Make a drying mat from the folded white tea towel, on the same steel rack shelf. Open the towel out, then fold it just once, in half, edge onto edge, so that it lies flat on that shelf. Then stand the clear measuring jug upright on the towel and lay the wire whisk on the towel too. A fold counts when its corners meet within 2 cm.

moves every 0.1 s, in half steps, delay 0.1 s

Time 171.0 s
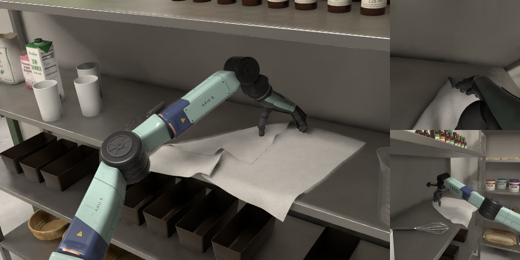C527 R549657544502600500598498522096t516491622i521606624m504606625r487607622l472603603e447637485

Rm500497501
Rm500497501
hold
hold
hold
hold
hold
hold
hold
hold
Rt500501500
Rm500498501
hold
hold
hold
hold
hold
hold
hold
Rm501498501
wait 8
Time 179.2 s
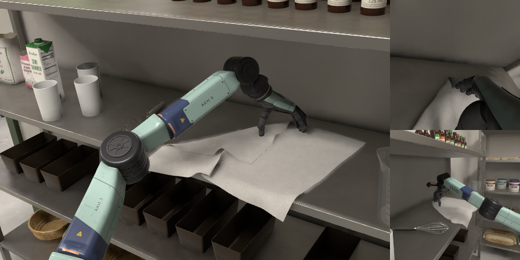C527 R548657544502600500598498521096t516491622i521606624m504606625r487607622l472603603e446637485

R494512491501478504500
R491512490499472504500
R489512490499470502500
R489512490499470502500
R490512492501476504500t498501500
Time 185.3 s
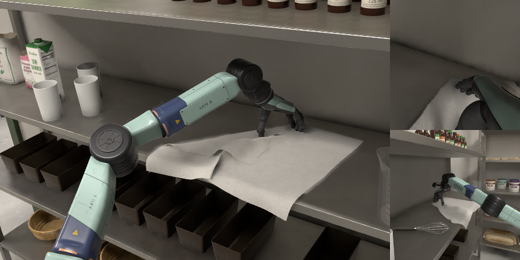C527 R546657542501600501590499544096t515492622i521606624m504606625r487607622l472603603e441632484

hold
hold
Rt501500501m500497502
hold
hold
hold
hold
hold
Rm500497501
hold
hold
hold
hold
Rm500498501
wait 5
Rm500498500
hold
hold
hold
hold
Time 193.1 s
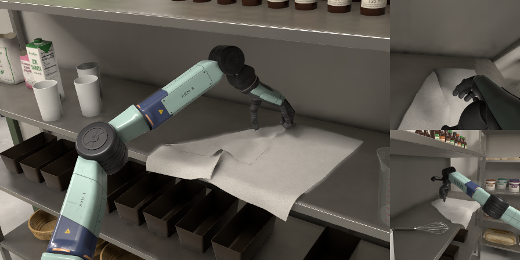C527 R539646533501600500600499509061t515511625i521585625m504589625r487589622l472591609e433631485

R462492460498550499500
R462490460498550499500
R460492460498550499500
R462492460498550499500
R460492462498550499500
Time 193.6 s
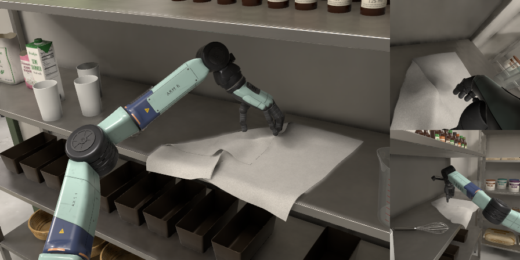C527 R531645525502600498597498476069t515505624i521589625m504589625r487589622l472590609e426634488

R464492461498550499500
R463492464498548499500
R467494467498542499500
R473492472500536498500
R481496480500524498500
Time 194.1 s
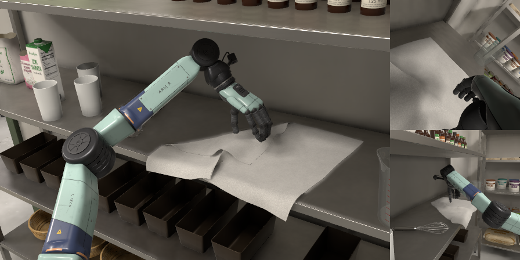C527 R524643518503600497584496445069t515505624i521589625m504589625r487589622l472590609e423636490

R489496488500514500500
hold
hold
hold
R503502495t500499500i500501500m500501500r500501500l500502499
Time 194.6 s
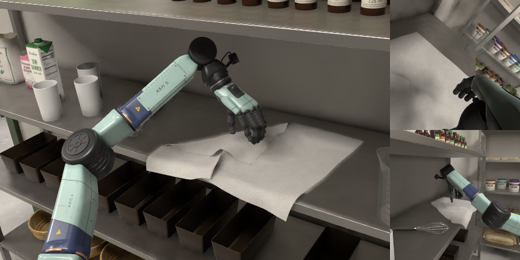C527 R521643515503600496577496437069t515505624i521589625m504589625r487589622l472590609e423637490

R517508475t500487500i500513500m500513500r500513500l500511495
R533514449t500483499i500517499m500517500r500514500
R553520422502500501500
R567526400r500507499l499507497
R573528392503502503500l499506497
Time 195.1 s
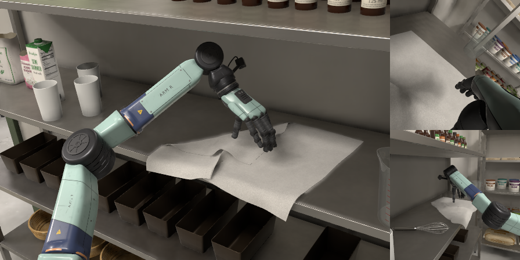C527 R526645508502600497577496437096t515489623i521606624m504605625r487603622l473598605e423637490

R571530393502502501500r500503500l499505497
R561532409502502501500
R546536427
R528542454e508516506
R515542476e500522510
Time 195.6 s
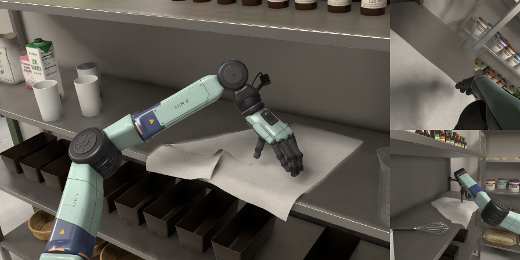C527 R539651490501600499577499436096t515488623i521606624m504606625r487607622l472601604e428636489

R508532490
hold
hold
hold
hold
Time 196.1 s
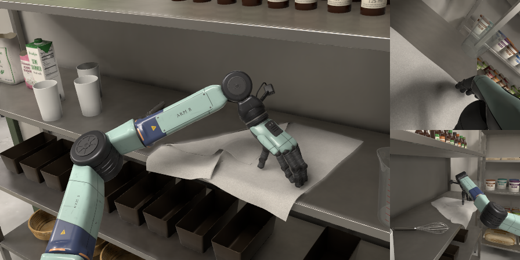C527 R540656487501600499577498436096t515488623i521606624m504606625r487607622l472601604e428639490

R498502500
R500508500
R500514500502500500500
R500516500
R500516500
R500518500
R500516500
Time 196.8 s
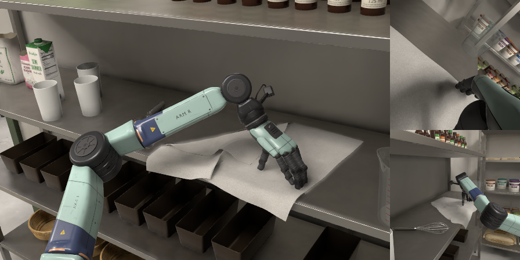C527 R540657487502600499577498436096t515488623i521606624m504606625r487607622l472601604e427639491

hold
hold
R505514495500496502500
R514512482500488502500
R526512469500480502500t500502500
R532510462501476504500m500499501
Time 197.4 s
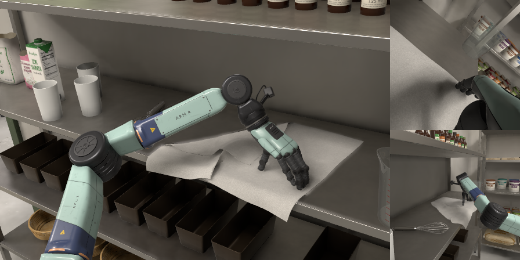C527 R541657486502600499579498438096t516485622i521606624m504607625r487607622l472601604e427639491

R533510459501474504500t499504501
R532512462501476504500t499504502m500499502
R526512469502480501500
R518512479t499504501
hold
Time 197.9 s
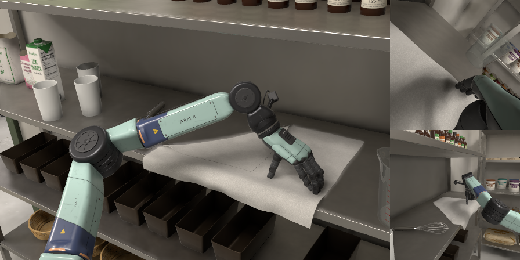C527 R547657479502600499587498451096t515487623i521606624m504607625r487607622l472601604e429634488

Rt500504501m501499501
Rt500504501
Rt500504501
R500512500501500504500t500505501
hold
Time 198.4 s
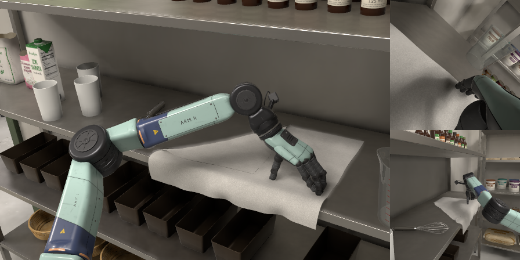C527 R548657478502600499588498452096t515488623i521606624m504607626r487607622l472601604e429634487

Rt500504500m500499501
hold
hold
hold
Rt501502501m499498500
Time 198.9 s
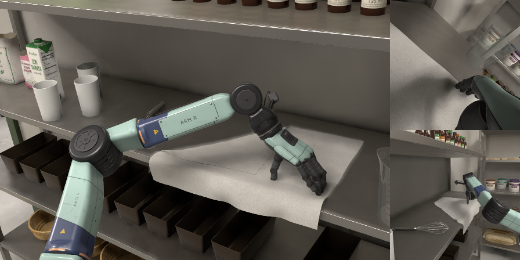C527 R547657478502600499588498452096t515491623i521606624m504607626r487607622l472601604e429634487

hold
hold
R500512500t501501501
hold
Rt502501500
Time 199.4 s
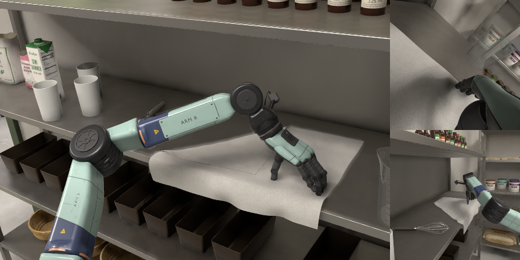C527 R548657478501600499588498452096t515491623i521606624m504607625r487607622l472602604e429633487

Rm499498501
hold
hold
hold
Rm499498502
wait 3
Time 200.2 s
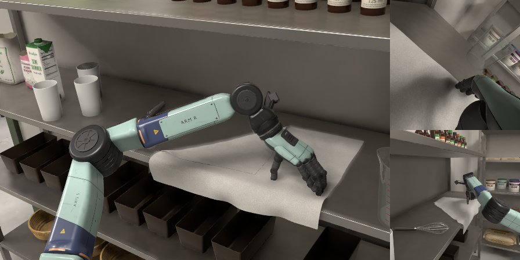C527 R548657478502600499588498452096t515491623i521606624m504607625r487607622l472602604e429633487

hold
hold
Rt502501501
hold
hold
Rt502501500
Rm499498500
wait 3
